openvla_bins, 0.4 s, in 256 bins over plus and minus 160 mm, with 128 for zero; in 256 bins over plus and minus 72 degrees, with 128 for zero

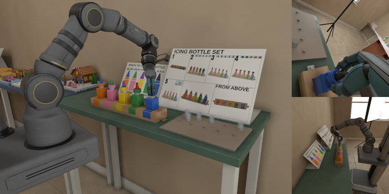R 24 -20 853, 4 96 28, -12 28 -95, 25, tips 8 20 104, 21 57 105, 6 58 105. Base. Camera 329, -4 -96 -28

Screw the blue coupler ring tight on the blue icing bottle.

128 128 128 128 128 128 32 130 129 128 127 127 128 128 127 127 128 128 128
